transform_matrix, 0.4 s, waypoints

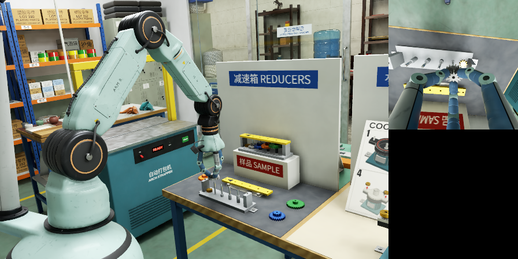R 455 -129 98, 0 0 -100, 68 73 0, 19, tips 0 -16 146, 15 9 146, -16 10 147. Base. Camera -543 -629 553, 84 48 -25, 47 -88 -9
matrix: -0.733 0.681 -0.002 0.455 0.681 0.733 0.003 -0.129 0.004 0.001 -1.000 0.098; gripper: 0.019; thumb: 0.000 -0.016 0.146; index: 0.015 0.009 0.146; middle: -0.016 0.010 0.147
base: 0.000 0.000 0.000

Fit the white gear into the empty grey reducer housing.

matrix: -0.696 0.718 -0.002 0.454 0.718 0.696 0.002 -0.130 0.003 0.000 -1.000 0.086; gripper: 0.005; thumb: 0.000 -0.013 0.145; index: 0.012 0.007 0.145; middle: -0.012 0.007 0.144
